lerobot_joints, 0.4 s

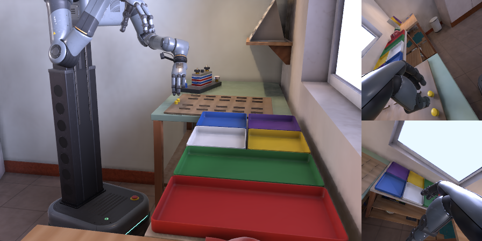R joints 11 18 -3 143 14 -115 20, 453 -248 1161, 0 0 -100, 100 0 0, 96, tips 17 -13 122, 29 106 123, 6 107 125, -18 107 121. L joints -6 40 -33 121 45 -57 -25, 403 127 868, -1 0 -100, -46 89 0, 27, tips 16 -25 123, 25 -68 125, 6 -69 125, -13 -40 67. Torso joints 786. Base. Camera 1195 -1297 1198, -46 85 -28, 88 48 0
{"right_j1.pos": 11.3, "right_j2.pos": 18.1, "right_j3.pos": -2.9, "right_j4.pos": 143.4, "right_j5.pos": 14.5, "right_j6.pos": -115.1, "right_j7.pos": 19.8, "right_grip.pos": 100, "right_thumb_x.pos": 16.8, "right_thumb_y.pos": -12.6, "right_thumb_z.pos": 122.0, "right_index_x.pos": 29.1, "right_index_y.pos": 106.0, "right_index_z.pos": 123.5, "right_middle_x.pos": 5.6, "right_middle_y.pos": 106.9, "right_middle_z.pos": 124.6, "right_ring_x.pos": -18.0, "right_ring_y.pos": 106.8, "right_ring_z.pos": 121.1, "left_j1.pos": -5.8, "left_j2.pos": 40.4, "left_j3.pos": -32.6, "left_j4.pos": 120.8, "left_j5.pos": 44.6, "left_j6.pos": -57.1, "left_j7.pos": -25.2, "left_grip.pos": 28, "left_thumb_x.pos": 16.4, "left_thumb_y.pos": -25.3, "left_thumb_z.pos": 123.3, "left_index_x.pos": 25.5, "left_index_y.pos": -68.5, "left_index_z.pos": 124.7, "left_middle_x.pos": 5.6, "left_middle_y.pos": -68.5, "left_middle_z.pos": 124.5, "left_ring_x.pos": -13.1, "left_ring_y.pos": -40.1, "left_ring_z.pos": 66.9, "t1.pos": 786.2, "forward.pos": 0.0, "left.pos": 0.0, "turn_left.pos": 0.0}

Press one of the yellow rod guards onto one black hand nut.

{"right_j1.pos": 11.3, "right_j2.pos": 18.1, "right_j3.pos": -2.9, "right_j4.pos": 143.4, "right_j5.pos": 14.5, "right_j6.pos": -115.0, "right_j7.pos": 19.8, "right_grip.pos": 100, "right_thumb_x.pos": 16.8, "right_thumb_y.pos": -12.6, "right_thumb_z.pos": 122.0, "right_index_x.pos": 29.1, "right_index_y.pos": 105.9, "right_index_z.pos": 123.5, "right_middle_x.pos": 5.6, "right_middle_y.pos": 106.9, "right_middle_z.pos": 124.6, "right_ring_x.pos": -18.0, "right_ring_y.pos": 106.8, "right_ring_z.pos": 121.1, "left_j1.pos": -5.1, "left_j2.pos": 38.6, "left_j3.pos": -34.4, "left_j4.pos": 118.6, "left_j5.pos": 42.8, "left_j6.pos": -55.8, "left_j7.pos": -25.3, "left_grip.pos": 28, "left_thumb_x.pos": 16.5, "left_thumb_y.pos": -24.9, "left_thumb_z.pos": 123.4, "left_index_x.pos": 25.3, "left_index_y.pos": -68.7, "left_index_z.pos": 124.7, "left_middle_x.pos": 5.6, "left_middle_y.pos": -68.4, "left_middle_z.pos": 124.4, "left_ring_x.pos": -13.1, "left_ring_y.pos": -40.1, "left_ring_z.pos": 67.0, "t1.pos": 786.2, "forward.pos": 0.0, "left.pos": 0.0, "turn_left.pos": 0.0}
